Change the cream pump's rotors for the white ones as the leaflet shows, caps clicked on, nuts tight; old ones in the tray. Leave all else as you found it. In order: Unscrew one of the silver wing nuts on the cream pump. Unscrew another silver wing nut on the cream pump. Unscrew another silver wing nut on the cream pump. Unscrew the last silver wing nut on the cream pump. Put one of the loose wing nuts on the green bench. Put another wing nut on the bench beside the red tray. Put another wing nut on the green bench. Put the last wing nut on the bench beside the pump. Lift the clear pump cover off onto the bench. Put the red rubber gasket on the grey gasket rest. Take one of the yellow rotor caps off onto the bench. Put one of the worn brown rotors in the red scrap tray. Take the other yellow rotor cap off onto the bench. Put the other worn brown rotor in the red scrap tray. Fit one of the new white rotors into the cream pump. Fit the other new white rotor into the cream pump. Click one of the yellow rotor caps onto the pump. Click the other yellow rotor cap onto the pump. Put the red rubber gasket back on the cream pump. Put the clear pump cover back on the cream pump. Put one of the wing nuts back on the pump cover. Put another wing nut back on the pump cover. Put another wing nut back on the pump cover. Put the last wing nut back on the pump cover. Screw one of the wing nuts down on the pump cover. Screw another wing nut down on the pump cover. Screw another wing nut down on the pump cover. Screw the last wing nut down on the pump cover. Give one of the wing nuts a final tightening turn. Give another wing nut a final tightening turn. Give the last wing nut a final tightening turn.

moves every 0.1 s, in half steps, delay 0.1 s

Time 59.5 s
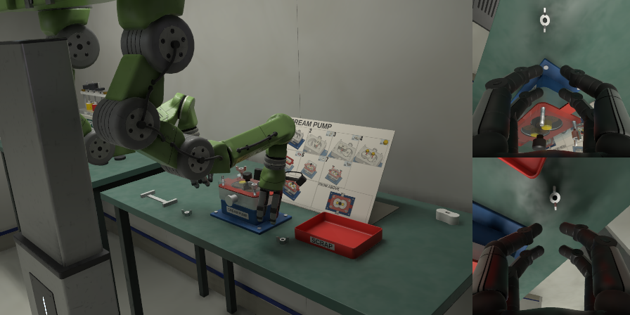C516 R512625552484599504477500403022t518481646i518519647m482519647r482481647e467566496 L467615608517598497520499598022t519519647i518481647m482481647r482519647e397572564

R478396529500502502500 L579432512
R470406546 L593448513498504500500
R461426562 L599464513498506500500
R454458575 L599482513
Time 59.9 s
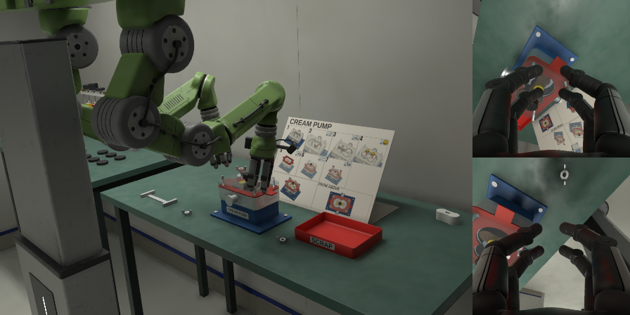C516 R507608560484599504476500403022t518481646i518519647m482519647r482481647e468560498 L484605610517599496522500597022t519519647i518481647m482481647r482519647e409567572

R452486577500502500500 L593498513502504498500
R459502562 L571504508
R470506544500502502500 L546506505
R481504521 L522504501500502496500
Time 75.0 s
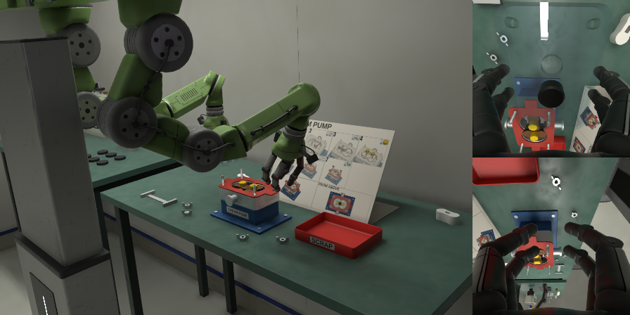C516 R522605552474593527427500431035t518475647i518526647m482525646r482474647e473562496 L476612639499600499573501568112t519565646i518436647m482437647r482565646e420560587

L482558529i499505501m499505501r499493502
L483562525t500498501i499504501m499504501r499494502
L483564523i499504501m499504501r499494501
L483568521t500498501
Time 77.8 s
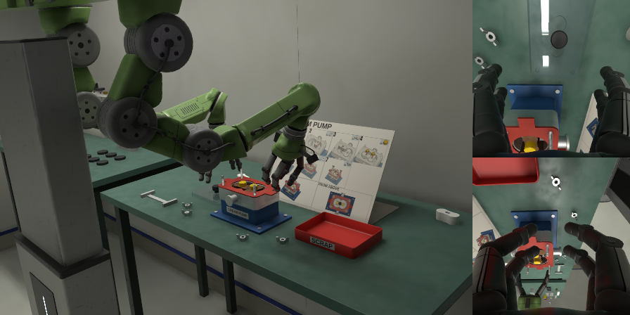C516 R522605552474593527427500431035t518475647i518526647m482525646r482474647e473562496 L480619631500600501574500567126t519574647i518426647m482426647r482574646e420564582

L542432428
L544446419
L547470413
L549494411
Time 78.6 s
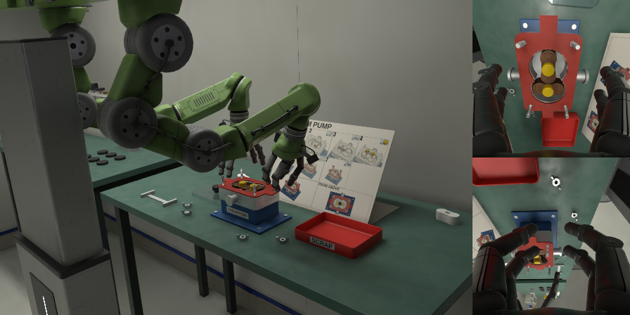C516 R522605552474593527427500431035t518475647i518526647m482525646r482474647e473562496 L498608599499600500573500568126t519574647i518426647m482426647r482574646e427560573

hold
L498500498
hold
hold
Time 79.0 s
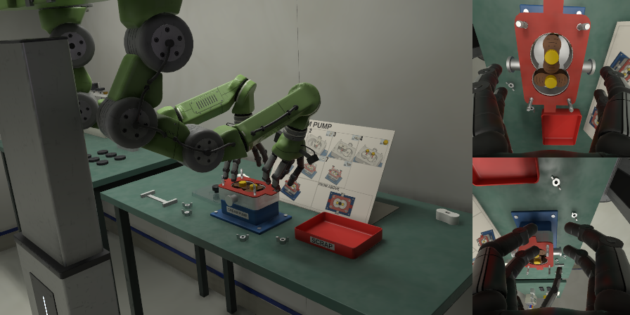C516 R522605552474593527427500431035t518475647i518526647m482525646r482474647e473562496 L501609595500600500573500569126t519574647i518426647m482426647r482574646e428561571

hold
L498518498
L498538498
L498544500500502500500
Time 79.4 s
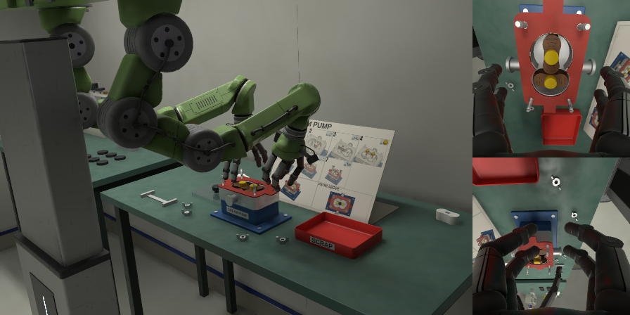C516 R522605552474593527427500431035t518475647i518526647m482525646r482474647e473562496 L501611595500600500573500569126t519574647i518426647m482426647r482574646e428561571

L498538500
L496530498
L496522498t500497500i500503500m500503500r500497500
L496514498t500492500i500509500m500509500r500491500
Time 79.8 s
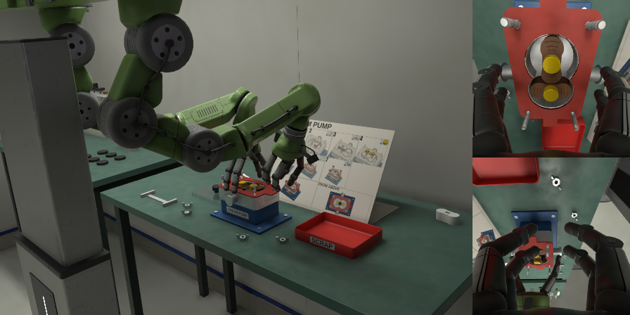C516 R522605552474593527427500431035t518475647i518526647m482525646r482474647e473562496 L501619595500600500573500568126t519574647i518426647m482426647r482574646e427565571

L496510500t500493501i500504501m500504501r500496501
Lt500490503i500515504m500515504r500485504
L498500500t500499500i500502500m500502500r500497500
Lt500504499r500499499
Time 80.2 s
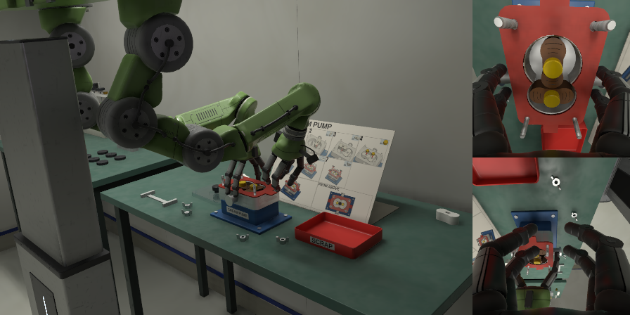C516 R522605552474593527427500431035t518475647i518526647m482525646r482474647e473562496 L501622595500600500573500568116t519566648i518433648m482433648r482567648e427566571

Lt500499500i500504501m500504501r500496501
Lt500486502i500521503m500521503r500478503
Lt500474503i500537502m500537502r500462502
L498494500t500476502i500536501m500536501r500463501
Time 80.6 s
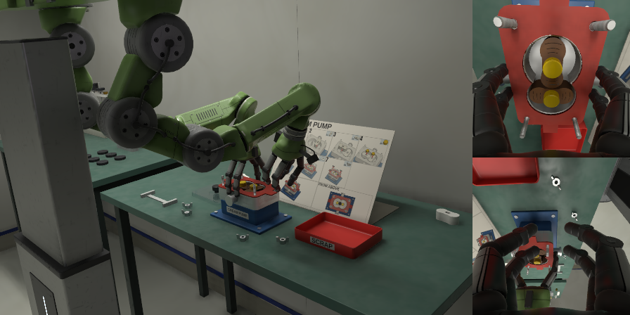C516 R522605552474593527427500431035t518475647i518526647m482525646r482474647e473562496 L501622595500600500573500568110t519564648i518438649m482438649r482563648e427566571

L498490500t500479502i500533501m500532501r500466501
L498478500t500481502i500531502m500530502r500468502
L498466500t500482502i500528502m500527502r500471502
L498452500t500483502i500526502m500525502r500473502
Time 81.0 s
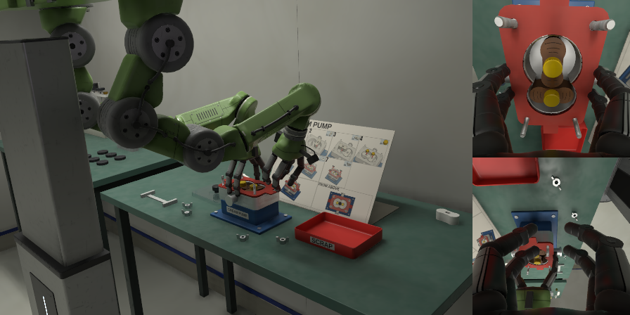C516 R522605552474593527427500431035t518475647i518526647m482525646r482474647e473562496 L501622595499600500573500568108t519564648i518439649m482440649r482563648e427566571

L498446500t500486502i500524502m500524502r500475502
L496464498t500487502i500522502m500522502r500478502
L498474500t500487502i500521502m500521502r500478503
L500486500r500478503
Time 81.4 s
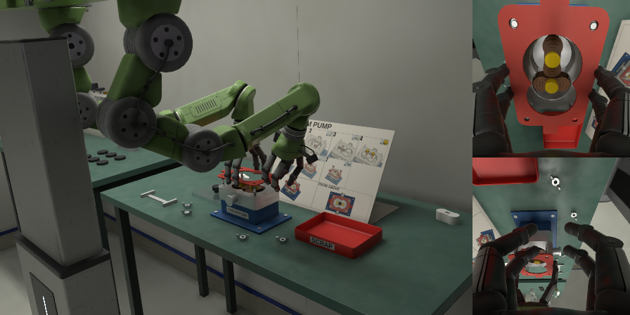C516 R522605552474593527427500431035t518475647i518526647m482525646r482474647e473562496 L501613594500600500573500568109t519564648i518438649m482439649r482563648e427562571

Lt500487502
hold
hold
Lt500485502i500524502m500524502r500474503
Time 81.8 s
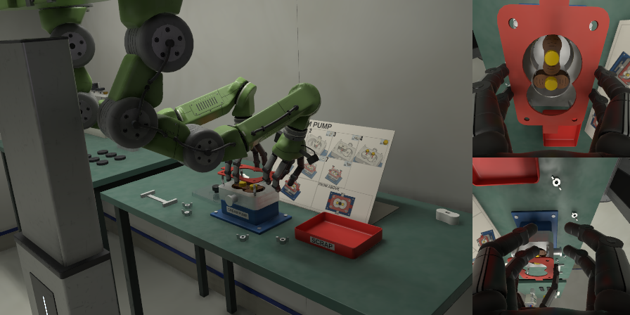C516 R522605552474593527427500431035t518475647i518526647m482525646r482474647e473562496 L501611595500600500573500568110t519564648i518438649m482438649r482564648e428562571

hold
Lt500484503i500526503m500525503r500473503
L498498502
hold
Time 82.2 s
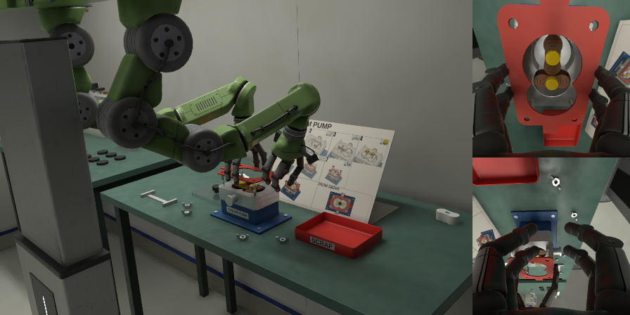C516 R522605552474593527427500431035t518475647i518526647m482525646r482474647e473562496 L501611594500600500573500568110t519564648i518438649m482438649r482564648e428562571

Lt500483502i500527502m500527502r500471503
L496498498t500481502i500529502m500529502r500469503
Li500530502m500530502
L490492505
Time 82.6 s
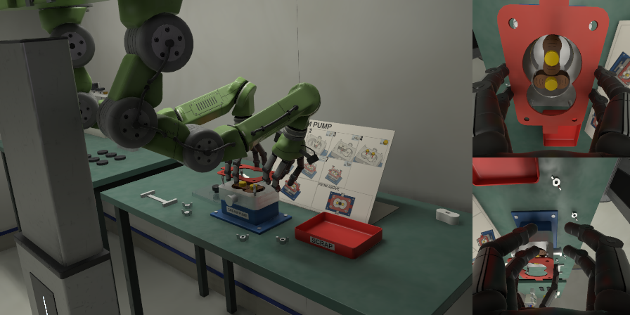C516 R522605552474593527427500431035t518475647i518526647m482525646r482474647e473562496 L501611595500600500573500568110t519564648i518438649m482438649r482564648e428561571

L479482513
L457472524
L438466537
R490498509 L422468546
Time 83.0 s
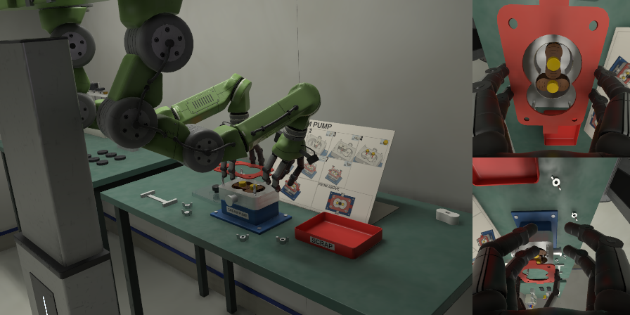C516 R522605552474593527427500431035t518475647i518526647m482525646r482474647e473562496 L496607597500600500573500568110t519564648i518438649m482438649r482564648e424561572

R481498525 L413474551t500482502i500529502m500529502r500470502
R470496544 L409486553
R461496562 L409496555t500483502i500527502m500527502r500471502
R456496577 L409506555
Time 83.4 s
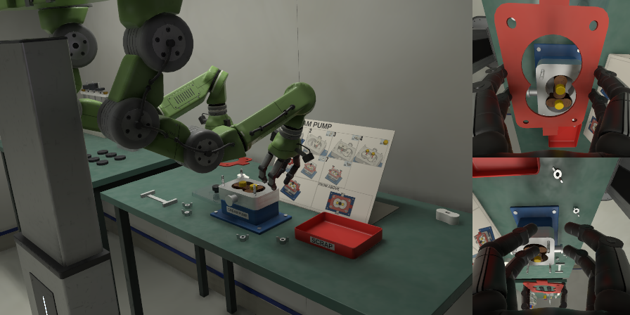C516 R519605557474593527427500431035t518475647i518526647m482525646r482474647e473563497 L479602608501600500573499568109t519564648i518439649m482439649r482563648e413559572

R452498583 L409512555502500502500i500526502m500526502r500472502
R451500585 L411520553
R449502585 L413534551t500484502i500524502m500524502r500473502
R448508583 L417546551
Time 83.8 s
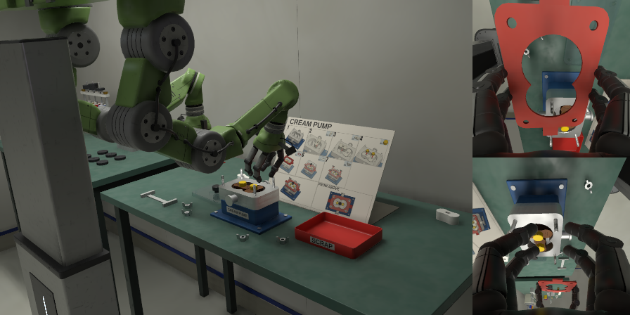C516 R509605575474593526427499431035t518475647i518526647m482525646r482474647e474566503 L460605620501600501573499568109t519564648i518439649m482439649r482564648e403561570

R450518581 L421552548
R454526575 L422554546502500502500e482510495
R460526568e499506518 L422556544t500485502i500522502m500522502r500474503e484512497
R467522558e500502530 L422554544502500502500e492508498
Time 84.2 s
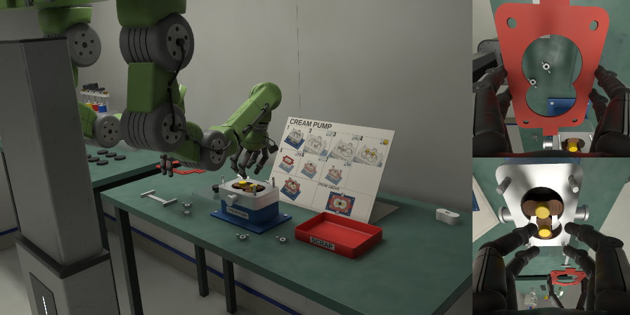C516 R498610594474593526427499431035t518475647i518526647m482525646r482474647e474568514 L441617632500600500573499568109t519564648i518439649m482439649r482564648e397565568

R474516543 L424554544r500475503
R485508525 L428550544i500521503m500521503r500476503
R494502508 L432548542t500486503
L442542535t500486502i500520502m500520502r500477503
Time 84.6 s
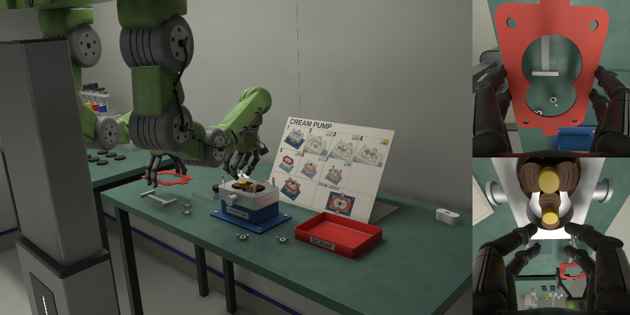C516 R493613602474593526427499431035t518475647i518526647m482525646r482474647e475568518 L425629642500600500573500568109t519564648i518439649m482439649r482564648e395567571

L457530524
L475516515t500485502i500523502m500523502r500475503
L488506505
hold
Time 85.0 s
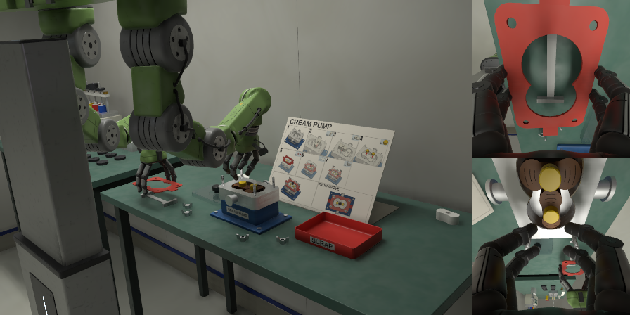C516 R493613603474593527427500431035t518475647i518526647m482525646r482474647e475568517 L418635647500600501573500568109t519564648i518439649m482439649r482564648e395569572

L500498496502500502500i500521503m500521503
hold
L500498498t500486502i500520503r500476503
hold
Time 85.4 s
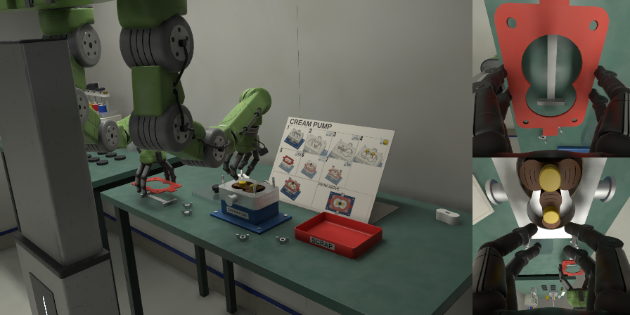C516 R493613603474593527427500431035t518475647i518526647m482525646r482474647e475568517 L417635647499600501573500568109t519564648i518438649m482439649r482563648e395569572

Li500522503m500522503
L502498498
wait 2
Lt500485503i500523503m500523503r500475503
hold
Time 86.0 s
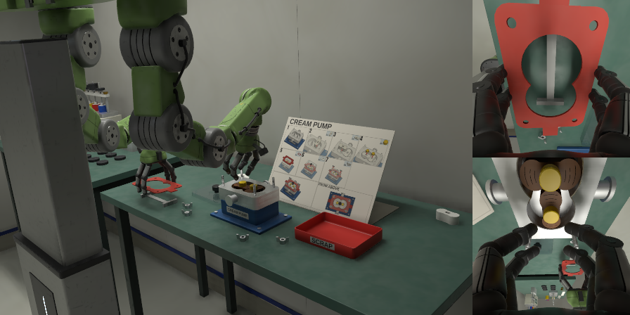C516 R493613603474593527427500431035t518475647i518526647m482525646r482474647e475568517 L417635647499600502573500568109t519564648i518438649m482439649r482563648e395569572

L500502496502500498500
L500516496506500496500t500484502i500525502m500525502r500473503
L500530494508500494500t500483502i500526502m500527502r500471503
L500532494506498494500t500482502i500527502
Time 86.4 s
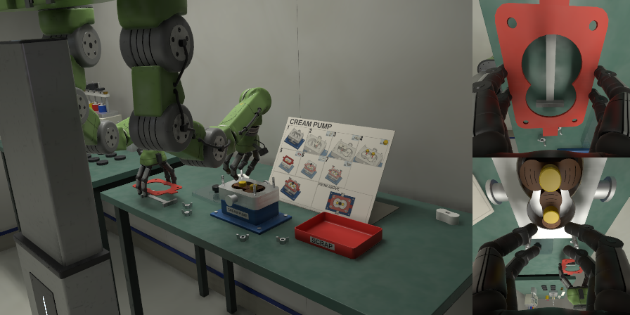C516 R493613603474593527427500431035t518475647i518526647m482525646r482474647e475568517 L418638647502600505573496568109t519564648i518439649m482439649r482564648e394570570

L500530496i500526502m500526502
L500524498t500483502i500525502m500525502
R500502498 L500518498
R500512496 L498514498i500524502m500524502r500472502
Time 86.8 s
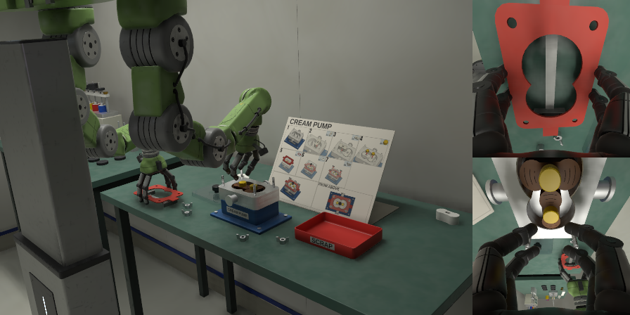C516 R493613603474593527427500431035t518475647i518526647m482525646r482474647e475568517 L418644647503600505573494568109t519564648i518439649m482439649r482564648e394572570

R500522494 L498510498t500488502i500518502m500518502r500479503
R500528494 Lt500496501i500506501m500506501r500493501
R500528496t500503500i500497500m500497500r500503500 Lt500501500i500500501m500500501r500501500
R498520500t500508500i500492500m500492500r500508500 Lt500501500i500499500m500499500r500501500
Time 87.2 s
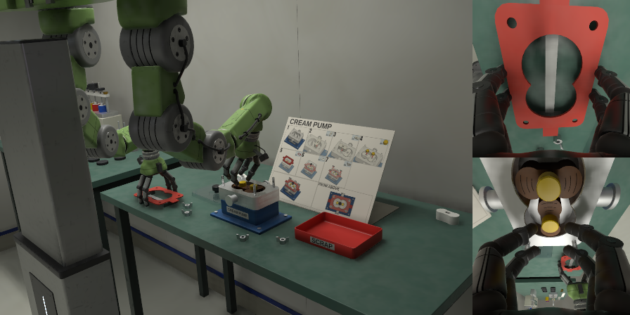C516 R493618602474593527427500431035t518475647i518526647m482525646r482474647e474569517 L418645647503600505573494568111t519565648i518438649m482439649r482565648e394573570

R498512500t500512500i500488500m500488500r500512500 L498504496t500501500i500499501m500498501r500501501
Rt500512500i500488500m500488500r500512500 Lt500502500i500499501m500498501r500501501
Rt500502499i500497499m500497499r500503499 L498502496502502500500
R498502496t500509495i500485493m500489494r500511494 L498496494
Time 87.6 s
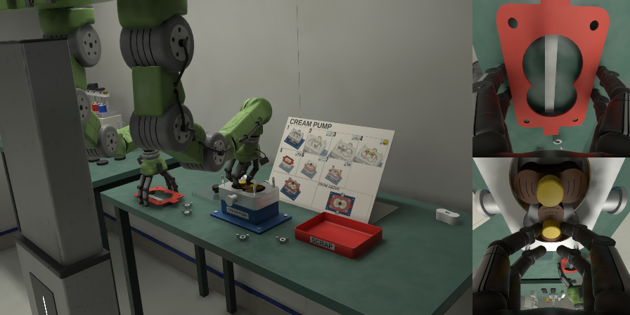C516 R494620602474593527427500431020t518483648i518519648m482513646r482486646e474570517 L418645647503600505573495568117t519568648i518436650m482436650r482568648e394572570

Rt500518490i500473485m500479487r500521487 L498488494i500502500
Rt500522489i500470484m500476486r500524486 L500474498
Ri500472487m500483492r500517492 L502466498t500497499i500494497m500495497r500502498
Rt500523489i500470485m500482491r500518491 L508468498500494498500t500491499i500498497m500500497r500497498
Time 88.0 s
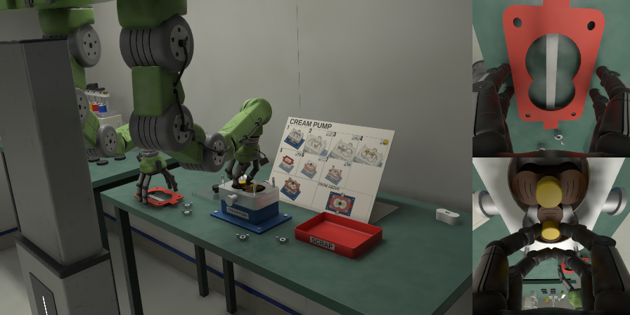C516 R494620602474593527427500431017t518483646i518516645m482505641r482495641e474570516 L418641647503600506573494568115t519568648i518436649m482435649r482567648e394571569

Rt500524489i500469484m500481490r500519490 L512474493498486498500t500489499i500505497m500505497r500493498
Rt500521491i500472487m500484492r500516492 L520476491496476496500t500490499i500508498m500509498r500490499
Rt500522490i500470485m500482490r500518490 L527474488494470494500t500492499i500510499m500510499r500489499
Rt500524489i500468484m500481489r500519489 L531470488494466492500t500495500i500512500m500512500r500488500
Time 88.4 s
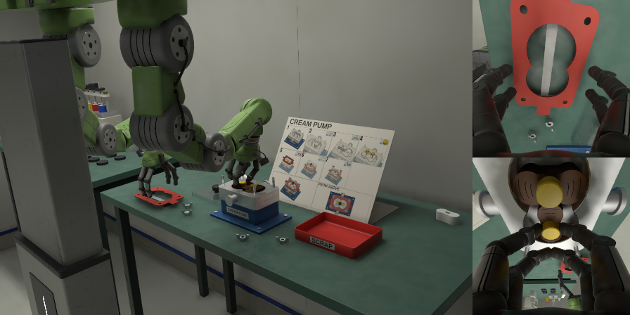C516 R494620602474593527427500431017t518483646i518516646m482505642r482495642e474570516 L421636646504600504563494577098t519556647i518441646m482441646r482559647e394571569

R498498498 L533470488494466492500t500496500i500513500m500513500r500488500
R498496498 L533472486494466492500t500496500i500513500m500513500r500487500
R498494498 L531472486494464492500t500494500i500512500m500513500r500488500
R498490498 L529472486494464492500t500493500i500512500m500512500r500488500
